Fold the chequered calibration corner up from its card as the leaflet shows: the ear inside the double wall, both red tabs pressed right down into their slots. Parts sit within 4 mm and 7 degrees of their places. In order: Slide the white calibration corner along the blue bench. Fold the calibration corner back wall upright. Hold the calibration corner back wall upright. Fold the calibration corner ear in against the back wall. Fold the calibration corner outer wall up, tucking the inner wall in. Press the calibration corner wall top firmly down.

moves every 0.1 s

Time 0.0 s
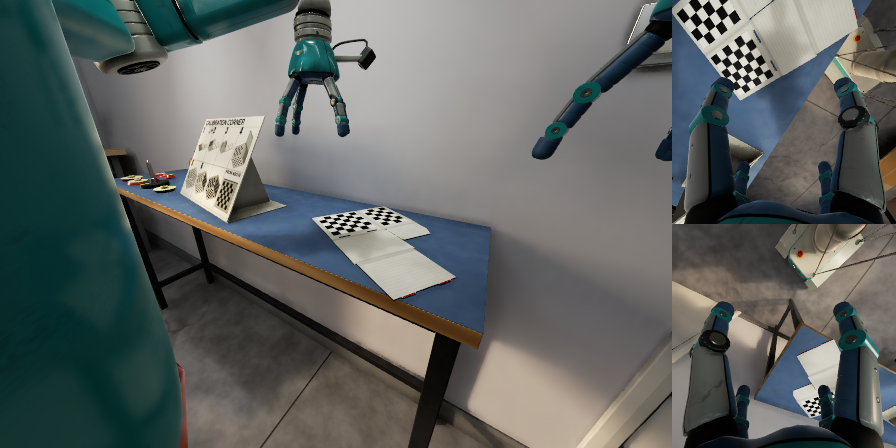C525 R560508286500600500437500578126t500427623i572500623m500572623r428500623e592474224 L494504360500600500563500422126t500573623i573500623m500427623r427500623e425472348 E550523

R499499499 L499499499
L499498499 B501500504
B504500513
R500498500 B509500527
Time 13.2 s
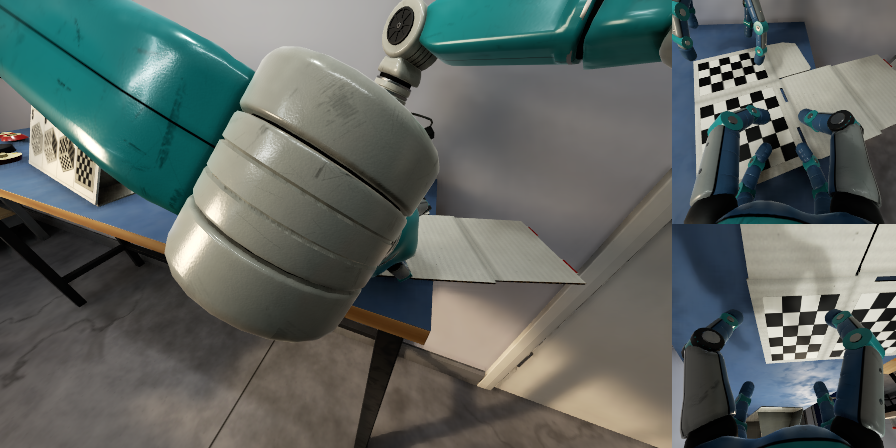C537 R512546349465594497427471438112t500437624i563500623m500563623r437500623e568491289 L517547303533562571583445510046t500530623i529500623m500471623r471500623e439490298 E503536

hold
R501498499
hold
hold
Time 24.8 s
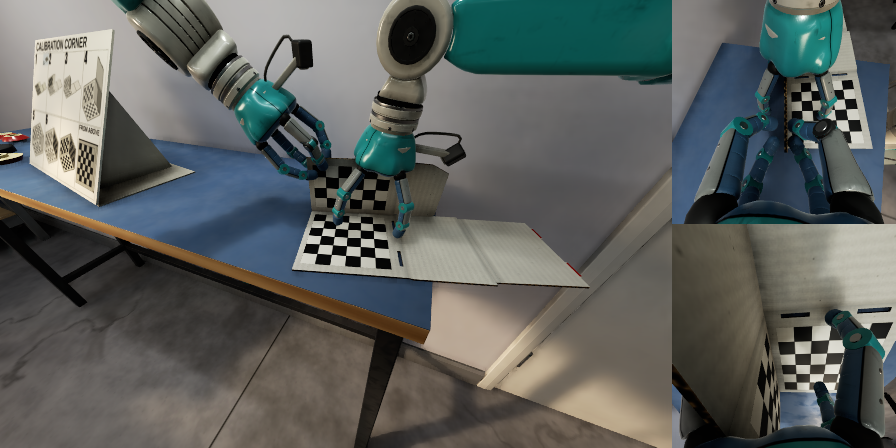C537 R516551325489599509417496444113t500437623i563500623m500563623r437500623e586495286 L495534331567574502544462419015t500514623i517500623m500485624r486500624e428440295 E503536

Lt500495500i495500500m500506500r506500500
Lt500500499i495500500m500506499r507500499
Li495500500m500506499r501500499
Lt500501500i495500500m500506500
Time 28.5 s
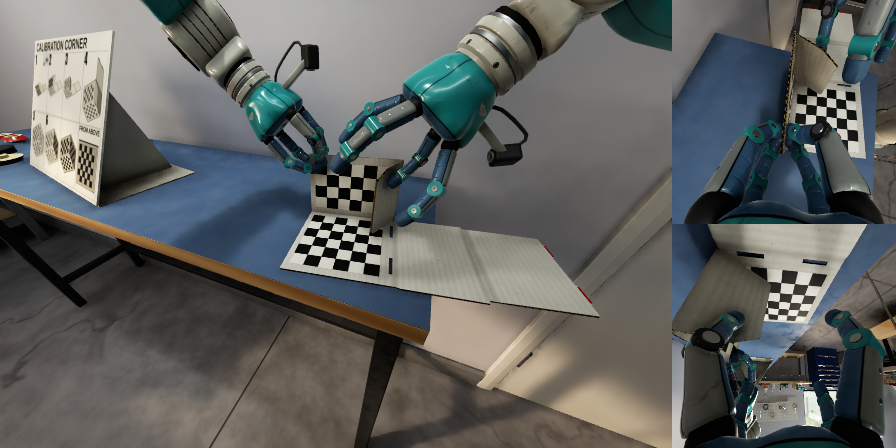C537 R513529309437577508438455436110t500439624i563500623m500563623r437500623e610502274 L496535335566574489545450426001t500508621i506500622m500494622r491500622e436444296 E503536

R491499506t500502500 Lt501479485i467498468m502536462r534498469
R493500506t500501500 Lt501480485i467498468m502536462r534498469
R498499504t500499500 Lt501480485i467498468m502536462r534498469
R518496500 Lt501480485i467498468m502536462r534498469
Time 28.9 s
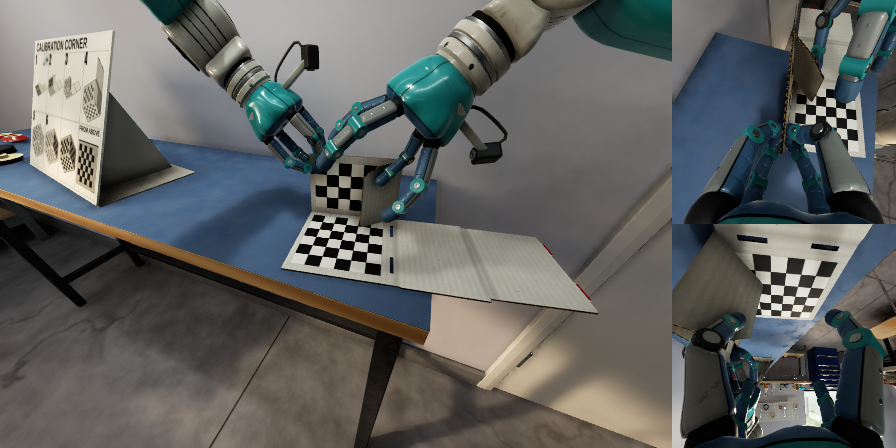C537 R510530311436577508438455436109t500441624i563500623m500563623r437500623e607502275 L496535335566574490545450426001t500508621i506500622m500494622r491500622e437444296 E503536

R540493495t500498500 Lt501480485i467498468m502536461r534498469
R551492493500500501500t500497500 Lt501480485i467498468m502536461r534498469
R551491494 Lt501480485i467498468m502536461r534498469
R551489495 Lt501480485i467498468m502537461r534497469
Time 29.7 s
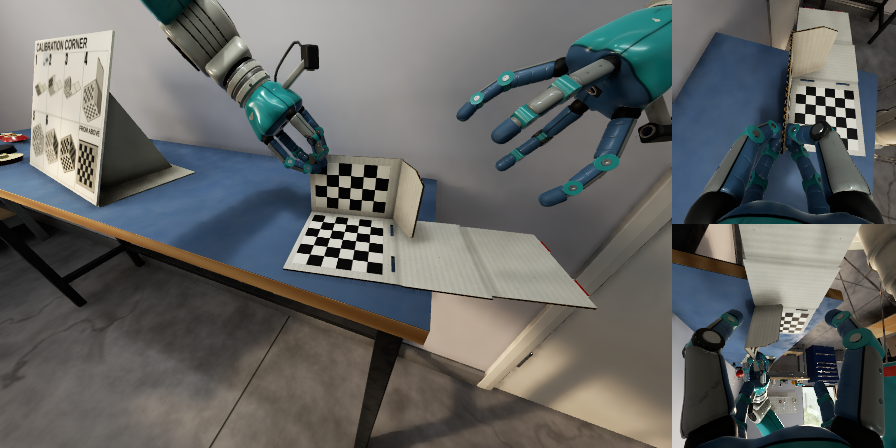C537 R551521307435575508439454436112t500438624i563500623m500563623r437500623e635493252 L496535335566574490545450426001t500508621i506500623m500494622r491500622e436444296 E503536

R550487497 Lt501480486i467497469m502537460r533497470
R550487498500500501500 Lt501481486i467497469m502537460r533497470
R546489498 Lt501481486i467497469m502537460r533497471
R529493498 Lt501481486i467497469m502537460r533497471
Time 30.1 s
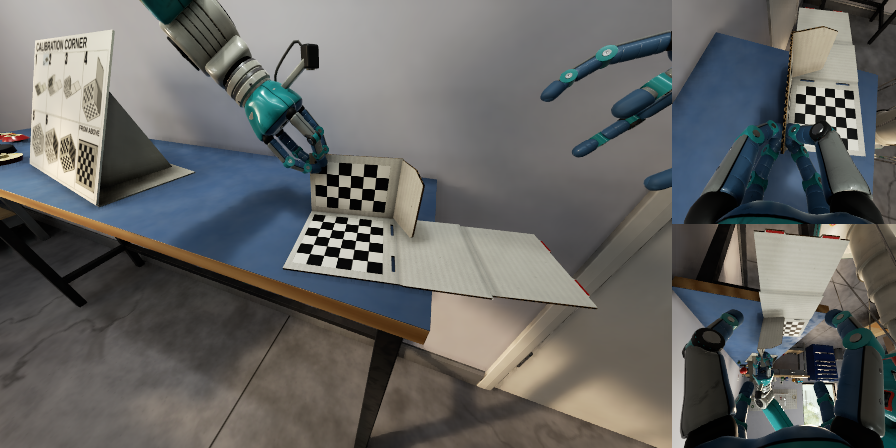C537 R569517306434575509439454436112t500438624i563500623m500563623r437500623e643486239 L496535335566574490545450426001t500508621i506500623m500494622r491500622e436444296 E503536

Lt501481486i467497469m502537459r533497470
Lt501481486i467497469m502537459r533497471
Lt501481486i467497469m502537459r533497471
Lt501481486i467497469m502537459r533497471
Lt501481487i467497469m502537459r533497471
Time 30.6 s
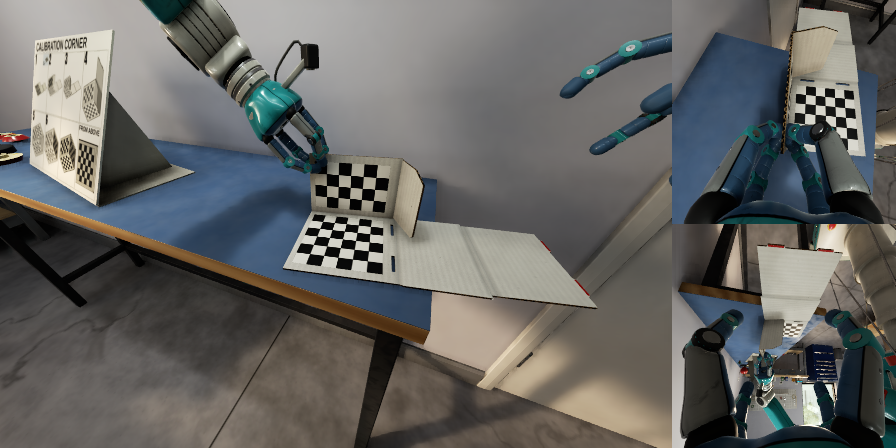C537 R574516305434575508439453436112t500438624i563500623m500563623r437500623e644485238 L496535335566574490545450426001t500508621i506500623m500494622r491500622e436444296 E503536

Lt501481486i467497469m502537458r533497471
R500499501 Lt501481486i467497469m502537458r533497471
Lt501481487i467497469m502537458r533497471
Lt501481487i467497469m502537458r533497471
Lt501481487i467497469m502537458r533496471
Lt501481487i467496470m502537458r533496472
R499504497 L497507500497500498500t501481487i467496470m502537458r533496472
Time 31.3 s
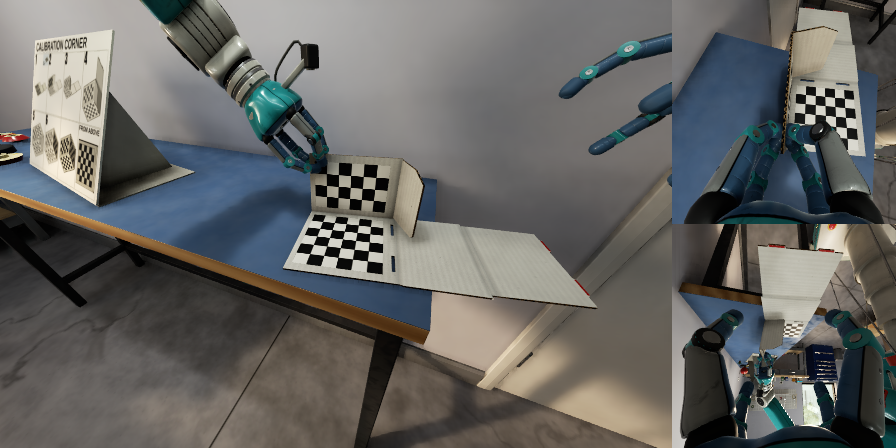C537 R574516305434575508439453436112t500438624i563500623m500563623r437500623e643485238 L496535335566574490545450426001t500508621i506500623m500494622r491500622e436444296 E503536

R499513493500502500500 L494507504492501494500t501482487i467496470m502537458r533496472
R500519491500503500500 L491507507488501491500t501481487i467496470m502537457r532496472
R500521490500503500500 L490507508487501490500t501481487i467496470m502537457r532496472e485539510
R499522490500503500500 L490508508487501490500t501481487i468496470m503537457r532496472e486542508
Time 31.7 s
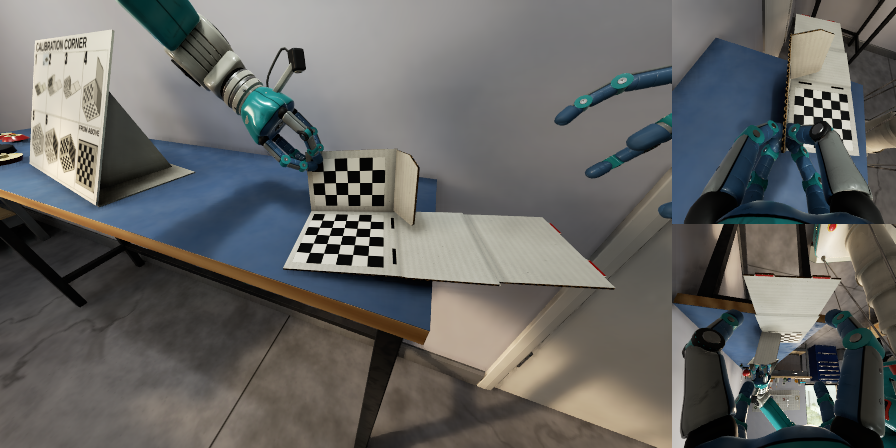C537 R574524302434575511437453438112t500438624i563500623m500563623r437500623e645487233 L494535338574564478537434434001t500508621i506500623m500494622r491500622e432454299 E503536

R497522490499504500500 L491509507487502490500t501482487i468496470m503537457r532496472
R492519493e500505496 L493508504490502492500t501482487i468496470m503537457r532496472
R483511498500502500500e497506505 Lt501482487i468496470m503537456r532496472
R477504502e494509512 Lt501482487i468496470m503537456r532496472
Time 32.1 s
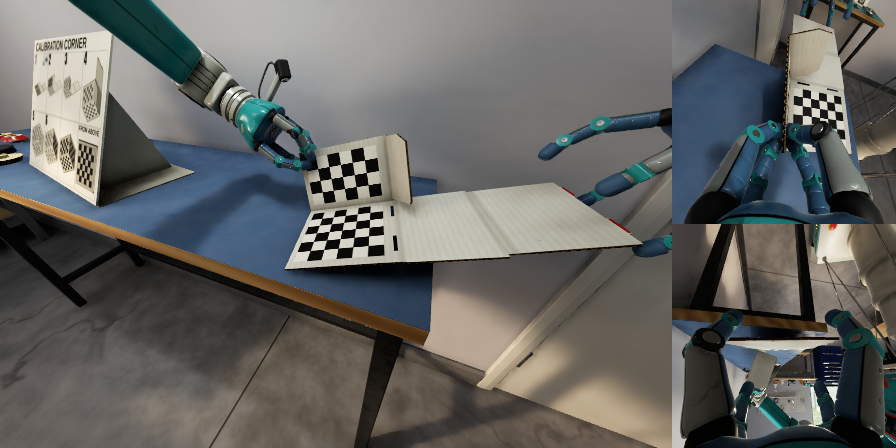C537 R570532300435575513435453441112t500438624i563500623m500563623r437500623e644490232 L491536341580551469528423443001t500508621i506500623m500494622r491500622e431467300 E503536

R475501504e493510516 Lt501482487i468496470m503537456r532496472
R472495506501500503500 L501505496500501503500t501482487i468496470m503537456r532496472
R466488507501500507500 L503505496500501506500t501482487i468496470m503538456r532496472
R467482506502500511500t500500499 L506504495501501509500t502482487i468496470m503538455r532496472
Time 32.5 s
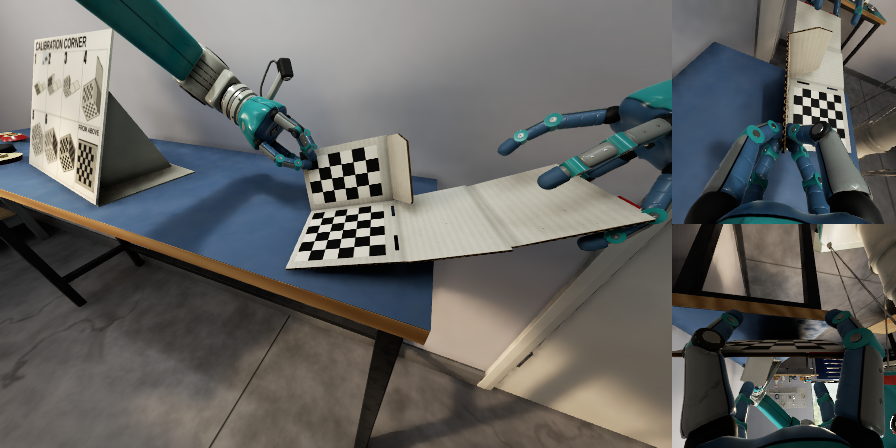C537 R560531302433573514436452441112t500437624i563500623m500563623r437500623e641495239 L491536341579553469529423443000t500508621i506500622m500494622r491500622e432465300 E503536

R474480504503500513500 L507504495502500510500t502482487i468496470m503538455r532496472
R480481503503500515500 L506504495502500510500t502482487i468496470m503538455r532496472
R484483502503500516500 L507504495501500510500t502482488i468496470m503538455r532496473
R485484502503500517500i498500501 L508504495502501510500t502483488i468496471m503538455r532496473
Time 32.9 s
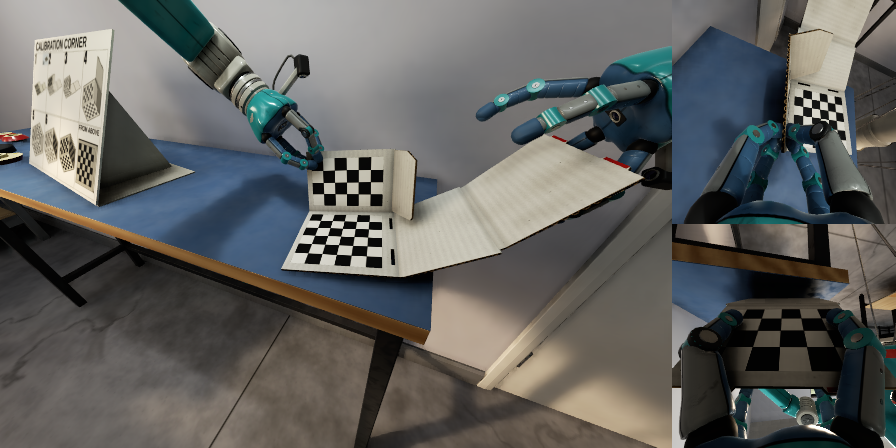C537 R548523304418555516448441438112t500437623i564500623m500563623r437500623e638501240 L494536340570565471541430441000t500508621i506500622m500494622r491500622e437459300 E503536

R486486502503500517500 L508504496502500510500t502483488i468496471m503538455r532495473
R487486502503500518500t500500501 L506504496501500508500t502483488i468496471m503538455r532495473
R489486501504500518500i497500500 Lt502483488i468495471m503538455r532495473
R489487501504500518500 Lt502483488i468495471m503538455r532495473
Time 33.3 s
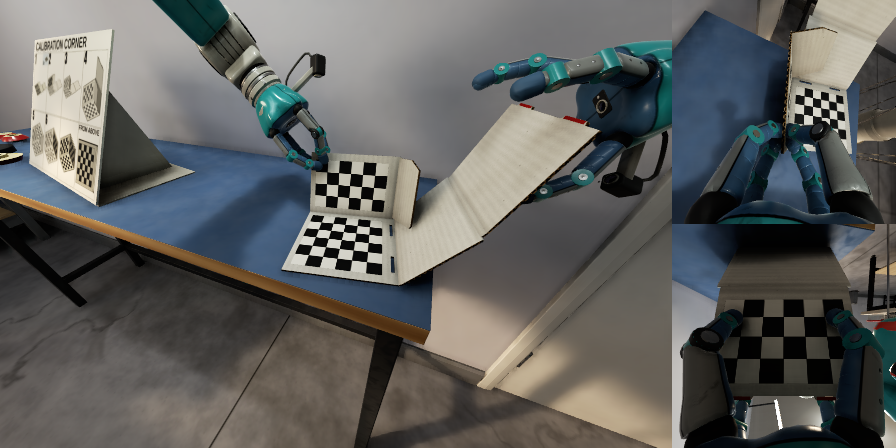C537 R543517305408535518462434435112t500437623i564500623m500563623r437500623e635512238 L496536340563572472547436440000t500508621i506500622m500494622r491500622e442456299 E503536

R488488502504500519500e484529493 Lt502483488i468495471m503538454r532495473
R488490503503500519500 L501503496502500500500t502483488i468495471m503538454r532495473
R488492502503501518500 L500503493506500500500t502483488i468495471m503538454r532495473
R485494501503501517500 L500502490509500499500t502483489i468495471m503538454r532495473
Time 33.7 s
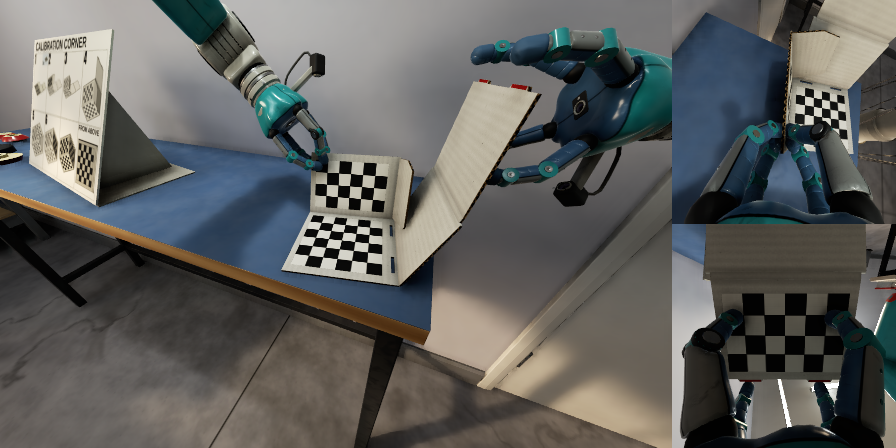C537 R538512306402505520483429431112t500437624i562500623m500563623r437500623e626524235 L496536339563573474547437438000t500508621i506500623m500494622r491500622e441454298 E503536

R483495501503500514500 L500502488512500498500t502484489i468495471m503538454r532495473
R484502502502500509500 L500502487513500498500t502484489i468495471m503538454r532495473
R487511502501500505500 L499503487513500498500t502484489i468495471m503538453r531495473
R490519501500500500500 L500504488512500498500t502484489i468495471m503538453r531495473
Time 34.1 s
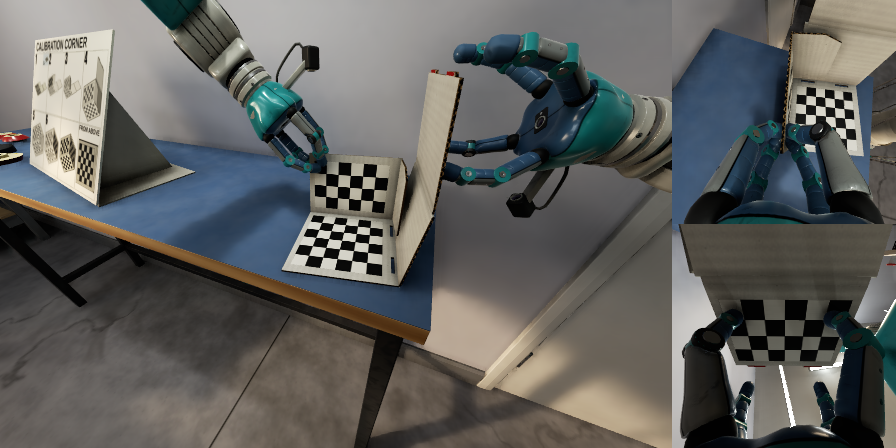C537 R531513307402489519493430429112t500437624i561500623m500563623r437500623e617534234 L496535335566574488545447428000t500508621i506500623m500494622r491500622e434445297 E503536

R493521501499500496500i501500501 L500504490511501499500t502484489i468495471m503538453r531495473
R495520502498500492500i501500500 L500505492508501500500t502484489i468495471m503538453r531495474
R495517502498500488500i502500500e512486509 L501505496504500500500t502484489i468495471m503538453r531495474
R495512501498500489500e513485510 L501505498t502484490i468495472m503538453r531495474
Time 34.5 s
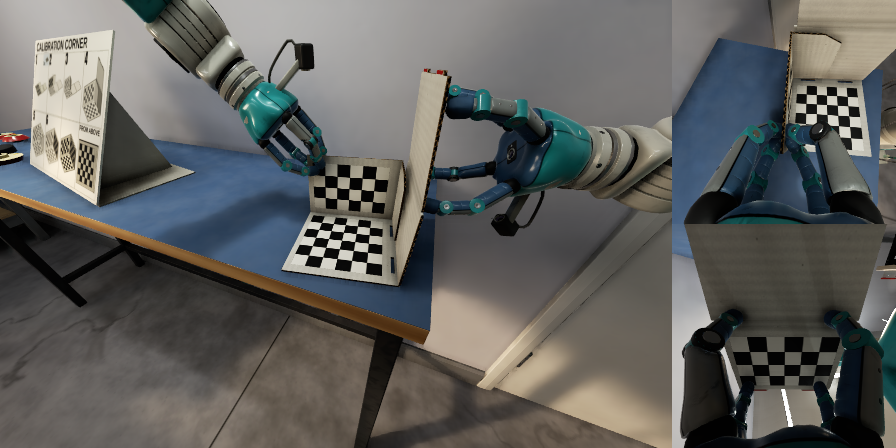C537 R528523308402501519486429431112t500437624i562500623m500563623r437500623e617533236 L495535333567574495544455422000t500508621i506500623m500494621r491500622e430443296 E503536

Lt502484490i468495472m503538453r531495474
Lt502484490i468495472m503538453r531494474
R500499500 Lt502484489i468495471m503538452r531494474
Lt502484489i468494471m503538452r531494474
R498500501499500496500 Lt502484489i469494471m503538452r531494474
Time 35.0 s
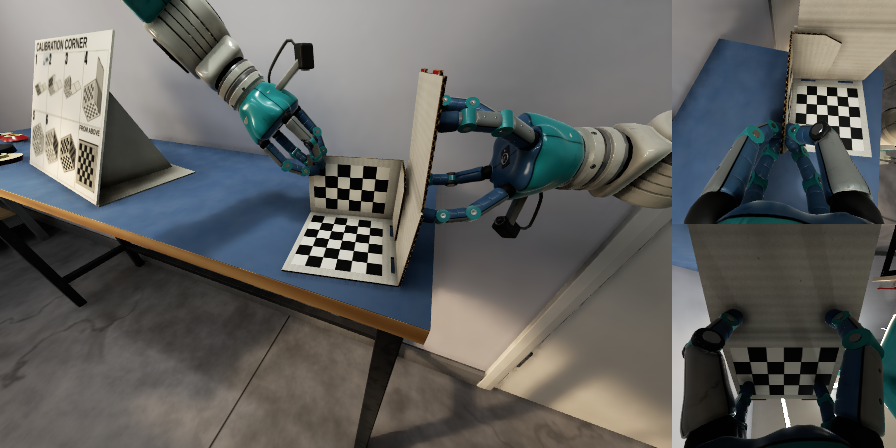C537 R528524308402505519483429431113t500437624i563500623m500563623r437500623e619531237 L495535333568573495544455422000t500508621i506500623m500494621r491500622e430443296 E503536

R494502502498500488500 Lt502485489i469494471m503538452r531494474
R492502502497500483500 Lt502485490i469494472m503538452r531494474
R492500502497500482500 Lt502485490i469494472m503538452r531494474
R492500502497500482500 Lt502485490i469494472m503538452r531494474
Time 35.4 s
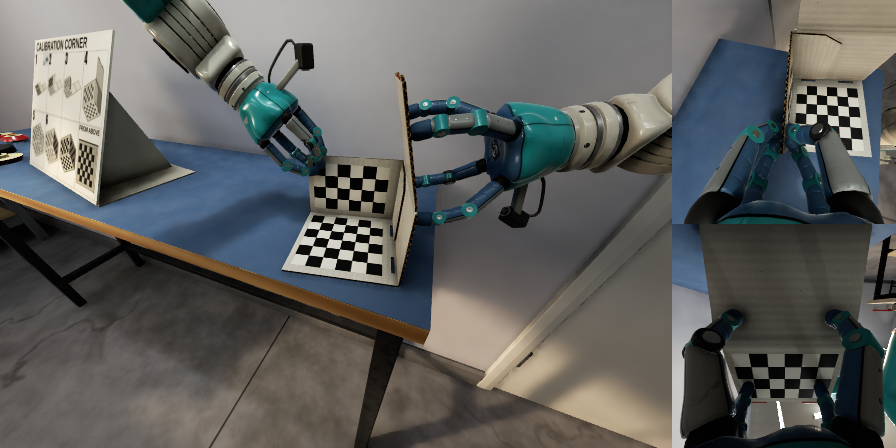C537 R525526308405526519468432434113t500437624i563500623m500563623r437500623e624520246 L495535333568574495544455422000t500508621i506500622m500494621r491500622e430443296 E503536

R493500501496500481500 Lt502485490i469494472m503538452r531494474
R493501501496500481500 Lt502485490i469494472m503538452r531494474
R493501502497500481500 Lt502485490i469494472m503538452r531494474
R492502502497500482500m500499500r501500500e492473528 Lt502485490i469494472m503538452r531494474
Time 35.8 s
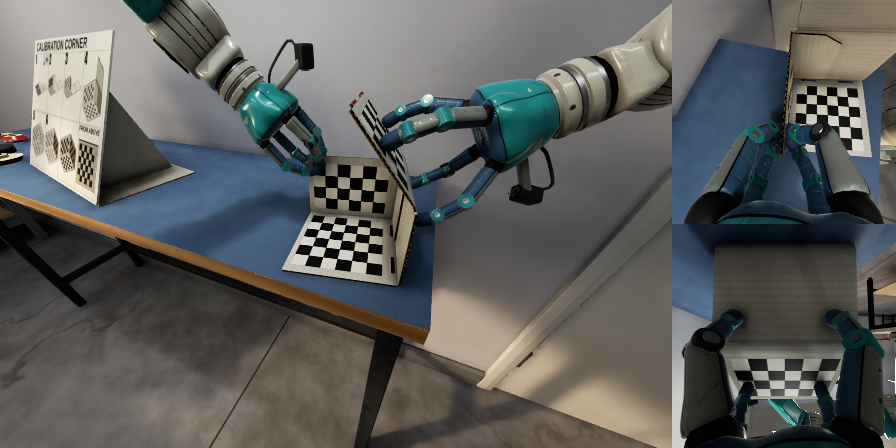C537 R522527309414549517453438437113t500437624i563500623m500564623r436500623e625508257 L495535333568574495544455422000t500508621i506500622m500494621r491500622e430443296 E503536

R492503502496500482500 Lt502485490i469494472m503538452r531494474
R493503501496500481500m500498500 Lt502485490i469494472m503538452r531494474
R493504501497500481500r501500500 Lt502485490i469494472m503538452r531494474
R493504501497500482500m500499500 Lt502485490i469494472m503538452r531494474
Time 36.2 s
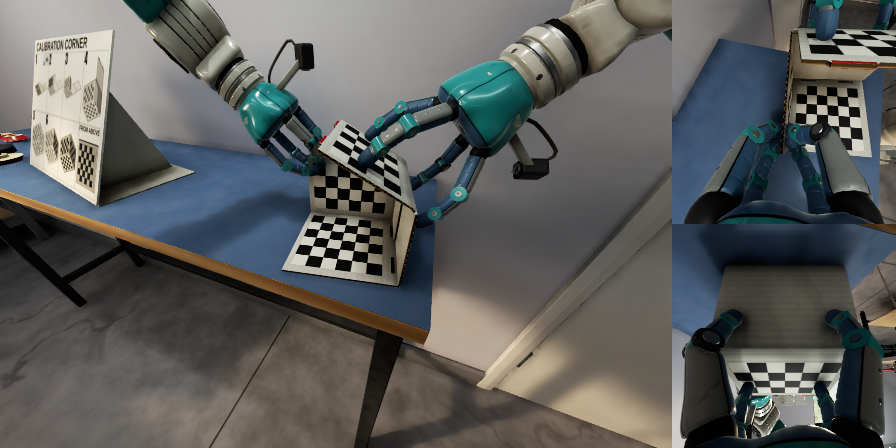C537 R520529309431571514437450440113t500437624i563500623m500563623r437500623e619498269 L495535333568574495544455422000t500508621i506500622m500494621r491500622e430443296 E503536

R493504502496500482500 Lt502485490i469494472m503538452r531494474
R494505502496500481500 Lt502485490i469494472m503538452r531494474
R494507501497500481500 Lt502485491i469494473m503538452r531493475
R494509500497500481500 Lt502486491i469494473m503538452r531493475
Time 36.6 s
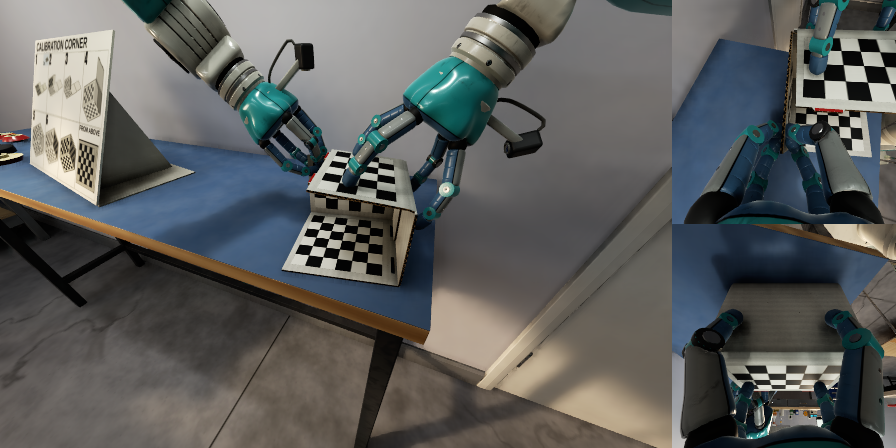C537 R518533310455589509425468443112t500437624i563500623m500563623r437500623e609491279 L495535333568574495544455422000t500508621i506500622m500494621r491500622e430443296 E503536

R495510500497500482500 Lt502486491i469493473m503538452r531493475
R496510501497500482500 Lt502486491i469493473m503538452r531493475
R497510501496500481500 Lt502486491i469493473m503538452r531493475
R497510501496500482500m500500501r500500501 Lt502486491i469493473m503538452r531493475
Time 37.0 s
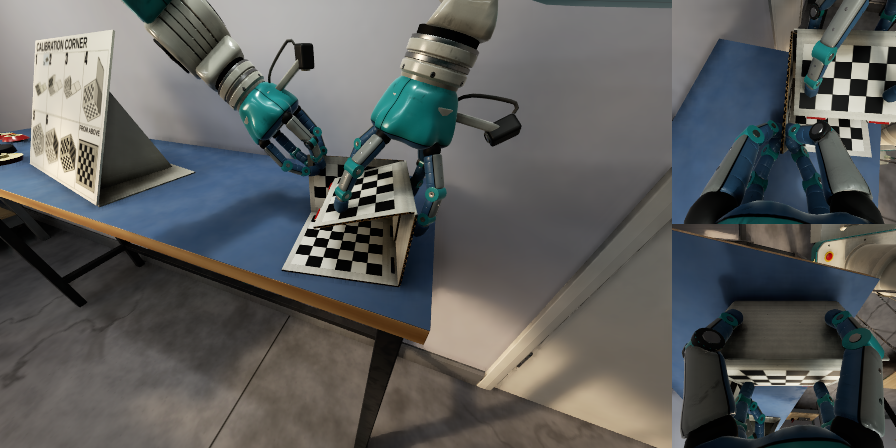C537 R517538310481598504418486444112t500437624i563500623m500563623r437500623e596487286 L495535333568573495544455422000t500508621i506500622m500494621r491500622e430443296 E503536

R497511500497500482500 Lt502486491i469493473m503538452r531493475
R498509500498500486500 Lt502486491i469493473m503538452r531493475
R499504500499500493500 Lt502486491i469493473m503538452r531493475
Rr501500500 Lt502486491i469493473m503538452r531493475
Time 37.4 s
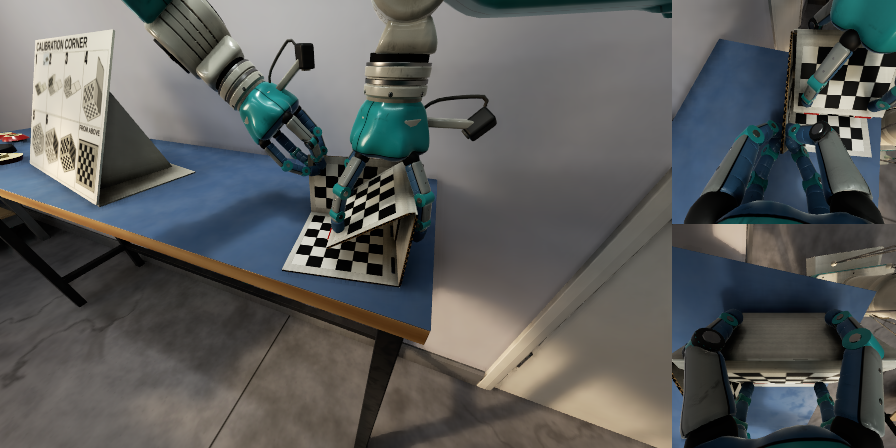C537 R516542310500600500417500444113t500437624i563500623m500564623r437500624e586485289 L495535333568573495544455422000t500508621i506500622m500494621r491500622e430443296 E503536

Rm500499500 Lt502486491i469493473m503538452r531493475
Lt502486491i469493473m503538452r531493475
Rt500508500i492500500m500492500r507500500 Lt502486491i469493473m503538452r531493475
R501499499t500511500i489500500m500488500r512500500 Lt502486491i469493473m503538452r531493475
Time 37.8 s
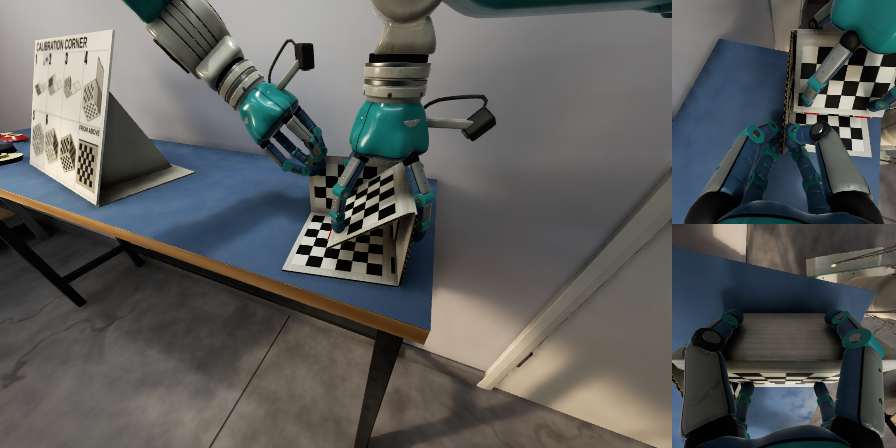C537 R516542310500600500417500444110t500439624i561500623m500562623r438500623e586485289 L495535333568573495544455422000t500508621i506500622m500494621r491500622e430443296 E503536

R502499499500500499500t500510500i489500500m500488500r512500500 Lt502486491i469493473m503538452r531493475
R503500500t500499500i501500500m500488500r512500500 Lt503486491i469493473m503538452r531493475
R502500500t500492500m500488500r512500500 Lt503486491i469493473m503538452r530493475
R503500499m500488500r512500500 Lt503486491i469493473m503538452r530493475
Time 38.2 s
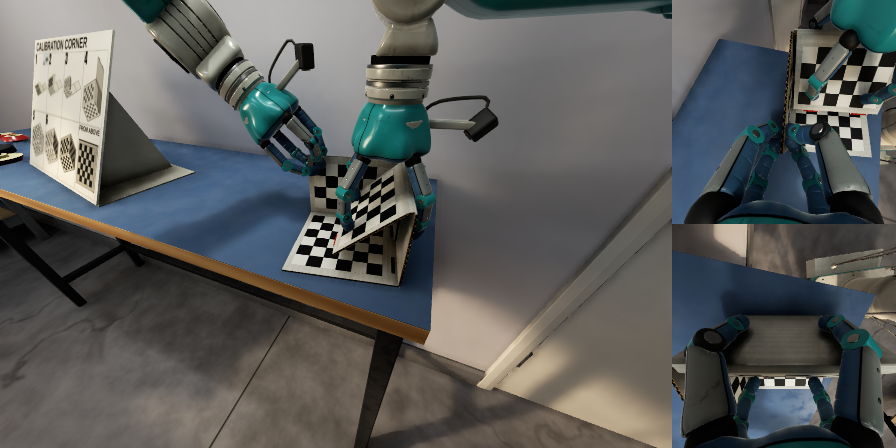C537 R517542310500600500417500444094t500444624i555500623m500552623r449500623e586485289 L495535333568573495544455422000t500508621i506500622m500494621r491500622e430443296 E503536

Rm500488500r512500500 Lt503486491i469493473m503538452r530493475
R502499499m500492500r499500500 Lt503486491i469493473m503538452r530492475
R502499500t500512500i490500500m500492499r507500499 Lt503486492i469492473m503538452r530492475
R503500500m500494499 Lt503487492i469492473m502538452r530492475
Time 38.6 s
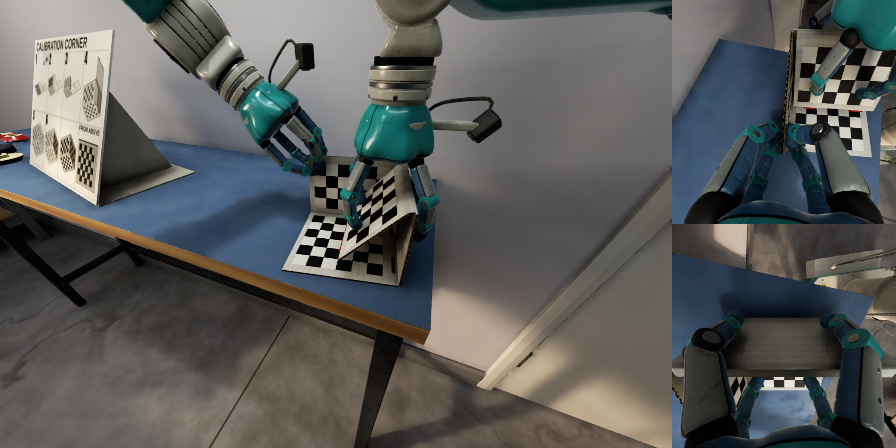C537 R518542310500600500417501444088t500441624i556500624m500542623r458500623e587485289 L495535333568573495544455422000t500508621i506500622m500494621r491500622e430443296 E503536

R503500500 Lt503487491i469492473m502538452r530492475
R502500499 Lt503486491i469492473m502538452r530492475
R502500499m500498500 Lt503487491i469492473m502538452r530492475
R502500499 Lt503487492i469492473m502538452r530492475
